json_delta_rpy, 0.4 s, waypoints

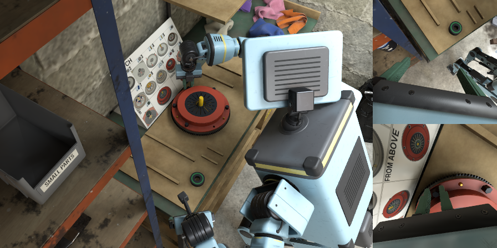R 641 -138 71, 0 0 -100, -78 -63 0, 21. L 289 398 154, 33 -35 -88, -72 -70 0, 110. Base. Camera 89 724 1237, 31 -48 -82, -84 -55 0

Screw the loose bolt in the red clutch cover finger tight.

{"right": {"position": {"x": 2.9, "y": 2.7, "z": -0.3}, "rotation": {"roll": 0.0, "pitch": 0.0, "yaw": 33.6}}, "left": {"position": {"x": -0.1, "y": 0.1, "z": 0.0}}}
